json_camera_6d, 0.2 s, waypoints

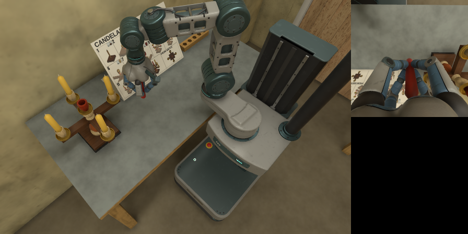R -131 -109 902, -1 52 86, -100 0 -2, 16, tips 0 -17 157, 18 0 157, 0 18 158, -17 0 157. Base. Camera 938, 1 -52 -86
{"arm": {"position": [-0.131, -0.109, 0.902], "rotation": [0.010, 0.856, -0.517, -1.000, 0.002, -0.016], "gripper": 0.016, "thumb": [0.000, -0.017, 0.157], "index": [0.018, 0.000, 0.157], "middle": [0.000, 0.018, 0.158], "ring": [-0.017, 0.000, 0.157]}, "base": [0.000, 0.000, 0.000]}

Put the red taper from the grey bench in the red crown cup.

{"arm": {"position": [-0.165, -0.119, 0.850], "rotation": [0.009, 0.857, -0.514, -1.000, 0.003, -0.012], "gripper": 0.001, "thumb": [0.000, -0.004, 0.151], "index": [0.000, 0.000, 0.147], "middle": [0.000, -0.002, 0.147], "ring": [-0.001, 0.000, 0.148]}, "base": [0.000, 0.000, 0.000]}
